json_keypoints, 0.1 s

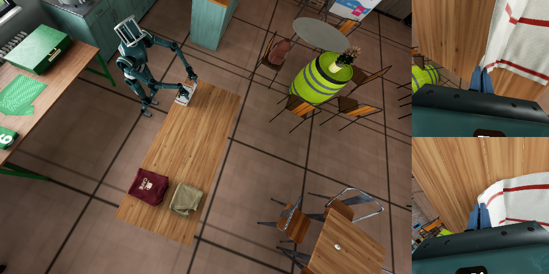R 704 -114 921, 50 0 -87, -87 0 -50, 3. L 704 150 923, 50 0 -86, -86 0 -50, 2. Base. Camera 1063 -1213 2724, 1 37 -93, 93 35 15
{"right": {"points": [644.6, -114.3, 1024.9, 714.0, -114.0, 926.3, 694.3, -114.0, 915.1]}, "left": {"points": [644.0, 150.5, 1026.7, 694.6, 150.4, 917.3, 714.1, 150.4, 928.6]}, "base": [0.0, 0.0, 0.000]}

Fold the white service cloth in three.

{"right": {"points": [637.9, -115.2, 1029.4, 706.3, -115.0, 930.3, 688.9, -115.0, 920.3]}, "left": {"points": [637.3, 149.5, 1028.8, 688.8, 149.5, 919.8, 706.9, 149.5, 930.4]}, "base": [0.1, 0.0, 0.000]}
